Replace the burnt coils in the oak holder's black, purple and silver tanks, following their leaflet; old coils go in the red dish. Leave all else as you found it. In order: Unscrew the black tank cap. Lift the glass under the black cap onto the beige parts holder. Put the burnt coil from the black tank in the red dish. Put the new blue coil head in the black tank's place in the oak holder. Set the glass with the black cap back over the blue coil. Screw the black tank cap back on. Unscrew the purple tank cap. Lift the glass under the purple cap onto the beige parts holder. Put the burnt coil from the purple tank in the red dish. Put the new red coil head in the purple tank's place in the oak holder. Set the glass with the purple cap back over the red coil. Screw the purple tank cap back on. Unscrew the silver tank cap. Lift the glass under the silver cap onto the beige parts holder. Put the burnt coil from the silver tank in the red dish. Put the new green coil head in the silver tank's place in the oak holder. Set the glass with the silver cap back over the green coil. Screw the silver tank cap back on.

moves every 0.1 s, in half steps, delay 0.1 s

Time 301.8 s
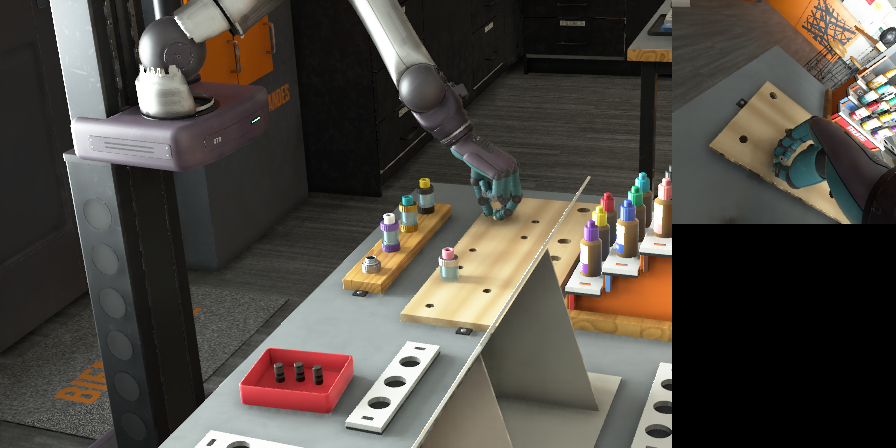C523 R553677678500600502591501459007t515535624i524557626m507557626r490540566l479539560e496571747

Rt501513496i498494498m499493497r500500497l500500497
Rt502516494i498492497m500492496l501500497
Rt502514495i498492497m500494497r500500497l501500497
R498490499i499491496m500493497r500500497l501501497
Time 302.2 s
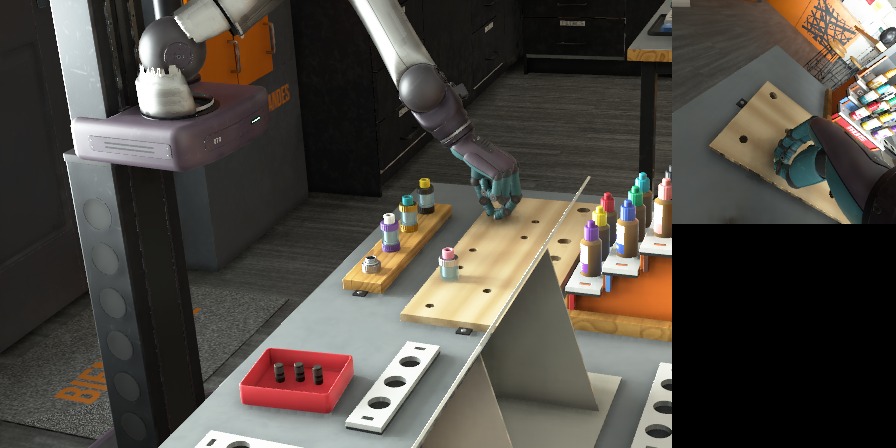C523 R553677678500600502591501459003t516538623i523557625m506554624r490540563l479539557e496571747

R496472498t501513496e490486502
R489454484i498491497r500500497l500500498e486474496
R477442457500502500500l500500498e487468481
R462442422500506500500t500512495i498492497m499494497r500501497l500500498e495470458
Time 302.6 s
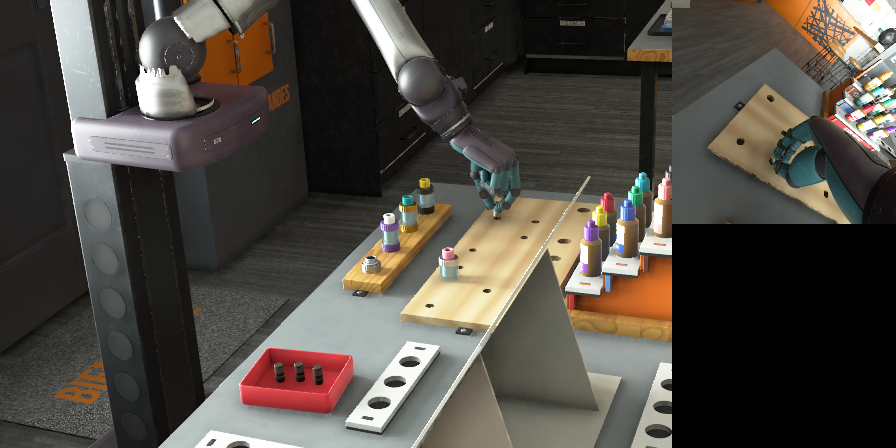C523 R553673677500600502591501459002t516538624i524556625m507554625r490540559l479540554e495569748

R447450389500508500500t500509497i499494498m499496498l500501498e504478436
R428462372502510501500t499506498i499495498m500497498e509484425
R408470367500510500500r499501499l500501499e510488419
R388476378501512498500m500497499l500501499e505486421
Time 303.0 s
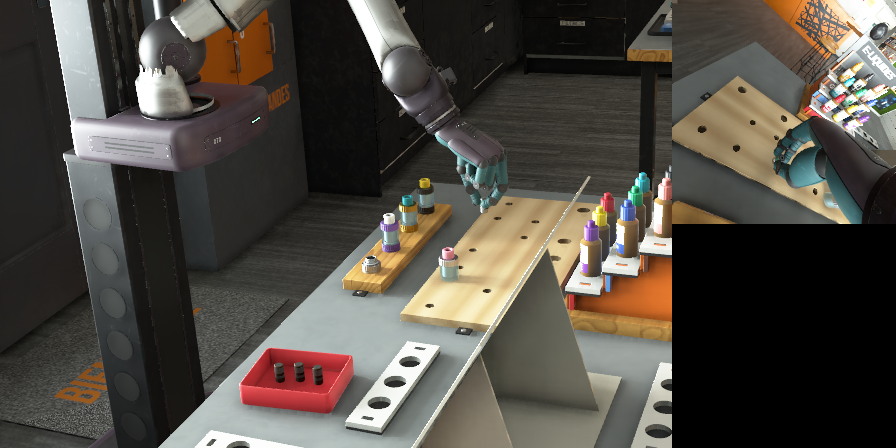C523 R545665661500600503589501455003t515537624i524556625m506554625r490541557l479541552e494565740

R370482394501512498500t500508497i498495498r500501499e498484427
R359488413500512500500t500509497i498494498m500496498r500502499e494484434
R357492428500510500500e493484438
R365494440500510500500t500510497i499493498m500495498e493488442
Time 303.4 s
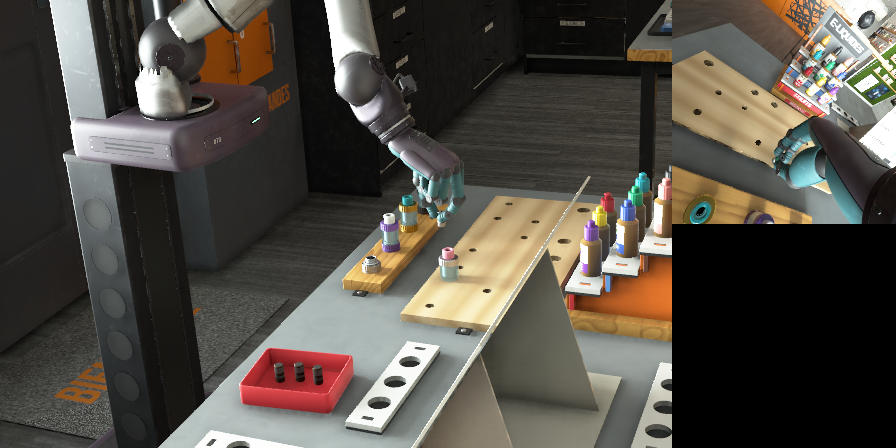C523 R525663644500600503586501449003t515538623i524556625m506554625r490543556l478542551e494562728

R378498450500510500500
R394504457500508500500t499506498i499495498m499497498
R413512465500506500500t499504499i499496499m500497499
R434520475t499503499i499497499m500498499r500499501l500500501
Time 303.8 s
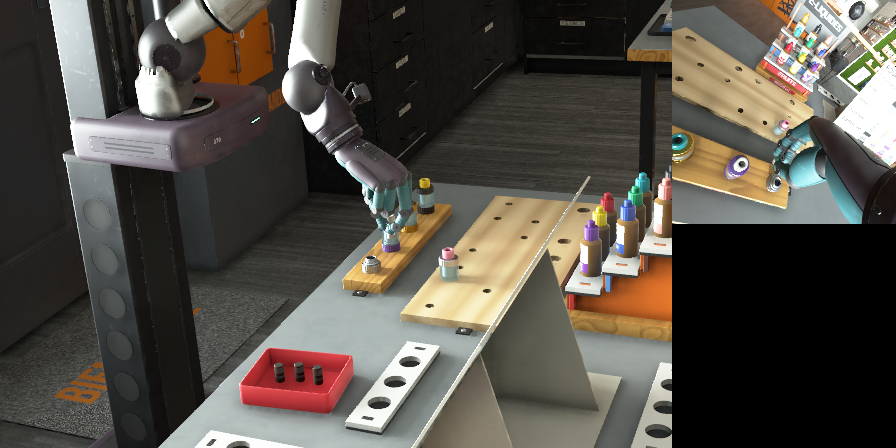C523 R506663636501600503584501445003t515537624i524556625m506554625r490543556l478542551e493561719

R458526486t500503499m500499499r500499502l500500502
R479524493t500502499i499498499m500499499r500499503l501499502
R490518498l501499502
R496508498500502500500t500504499i499497499
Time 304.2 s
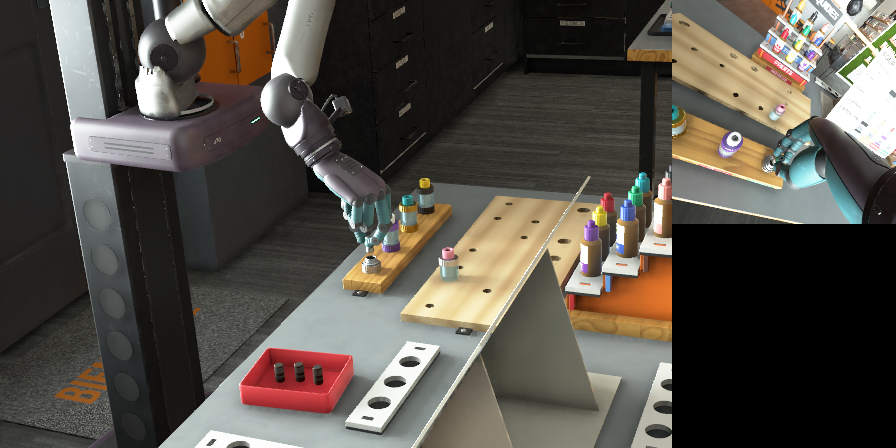C523 R499666634501600503583501444004t515536624i524556625m506554625r490542558l478541553e494562713

Rt500508498i499495498m500497499
Rt501510497i499494498m500496498r500500499l500501499
R497498501500500500500r500501498l500501498
Rt500508497
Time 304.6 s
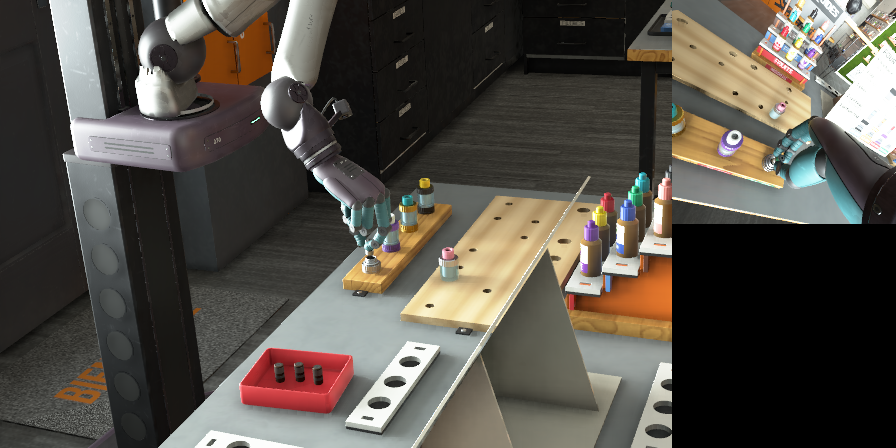C523 R499667634501600503583501443003t515537624i524556625m507554625r490542558l478541553e494563712

Rt500507498i498495498m499497499r500501498
Rt500506499l500500499
Rm500497499
R498500499i499496499
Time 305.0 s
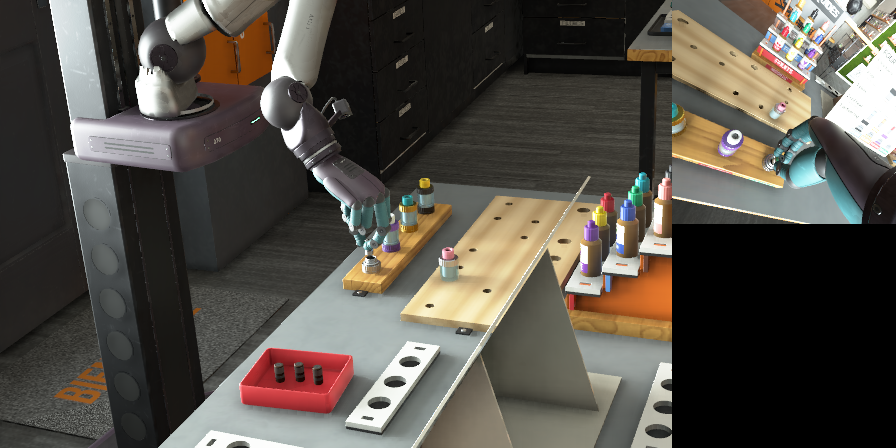C523 R499667634501600503583501444003t515537624i524556625m506554625r490543556l478541551e494563713

Rt501505498i499497499m500499499
Rt500503498r500499501l501500501
Rt500502499i499498499m500499500r500499502l501499502
R500498500i500497499r500499503l501499503
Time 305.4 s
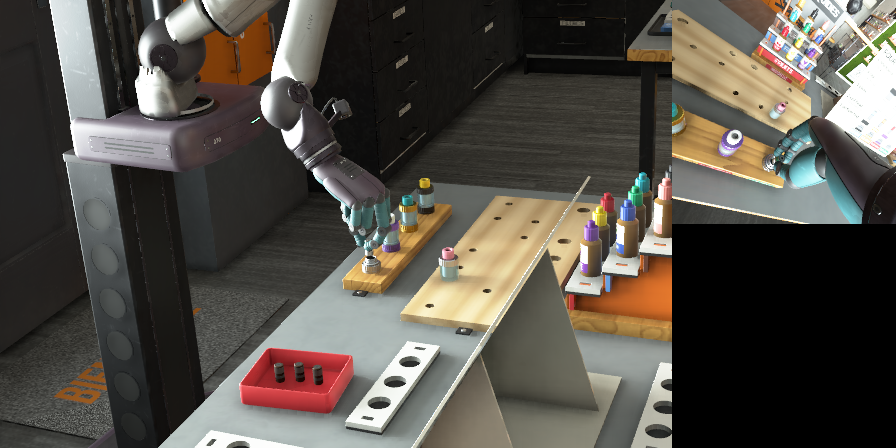C523 R499667634500600503583501444004t515536624i523556625m506554624r490542557l478541552e494563712

R501500498t500507498i499495498m500498499
R502502496t501511497i499493498m500496498r499500500l500501500
R499506497t501510497i499494498r499501498l500501498
R499510497
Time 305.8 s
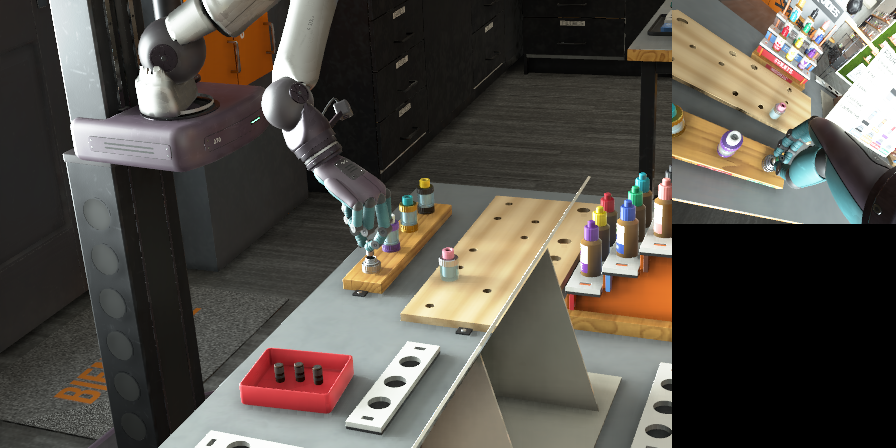C523 R500667633500600503583501444003t515537624i524556625m506554625r490542559l478541553e494563712

R498510499t500507498i499496498m500497498r500501498
R498510499t500505499i499497499m500498499
R498510499t500503499m500499499
R497512501m500499500r500499501l500500501
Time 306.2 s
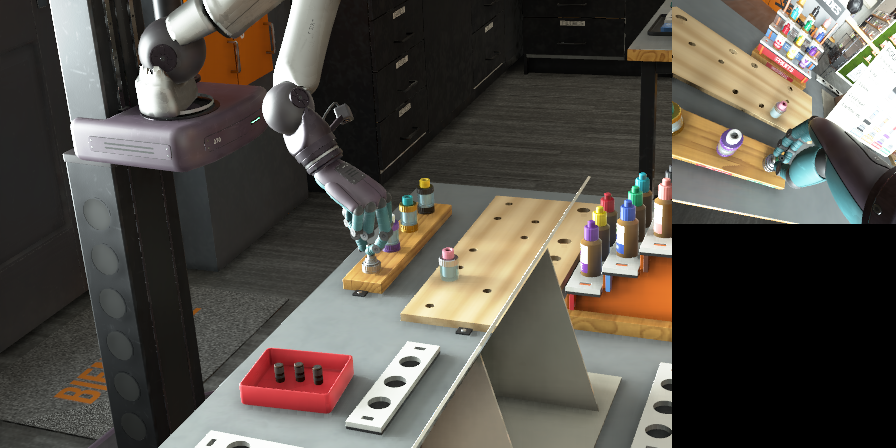C523 R500669633501600503583501444003t515537624i524556625m506554625r490543557l478541552e495564711

R497512501t500503499i499497499r500499502e509516500
R497510501m500499500r500499502l501499502
R500506500r500499502
Rt501503499
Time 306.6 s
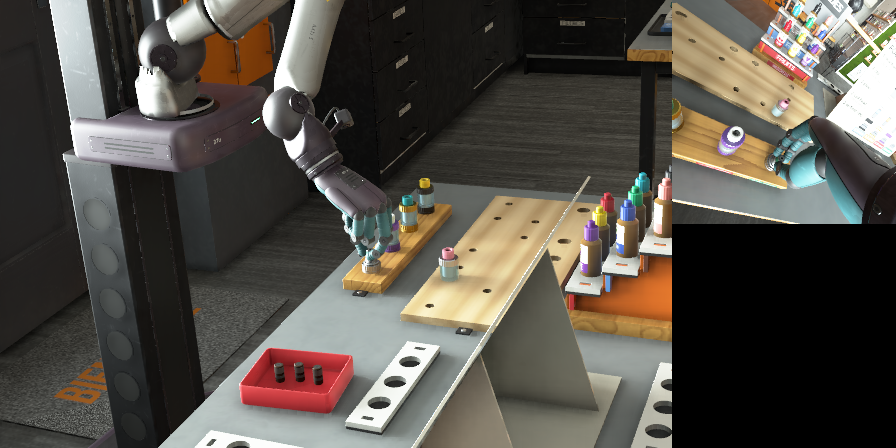C523 R500671633500600503583501444004t515536624i524556625m506554625r490542559l479541553e496566711

hold
hold
R497500501i499498499
Rt500501500i500499500
